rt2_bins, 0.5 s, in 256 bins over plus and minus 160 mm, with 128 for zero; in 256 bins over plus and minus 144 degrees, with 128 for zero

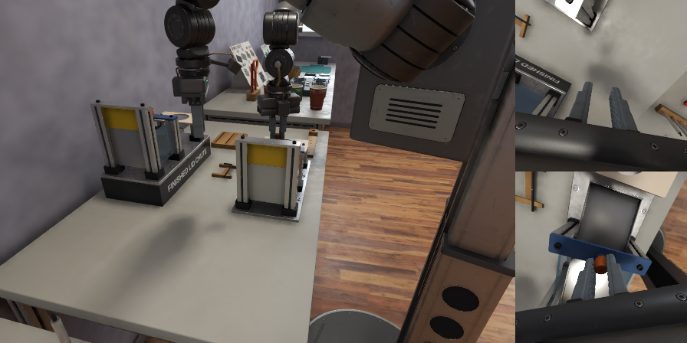R 395 -65 977, 0 0 -100, -68 -74 0, 17. L 460 189 1066, 0 0 -100, -60 80 0, 26. Base. Camera 14 666 1301, 46 -75 -47, -85 -53 1

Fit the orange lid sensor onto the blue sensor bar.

0 128 128 124 128 128 128 254 128 128 128 128 128 128 194 128 128 128
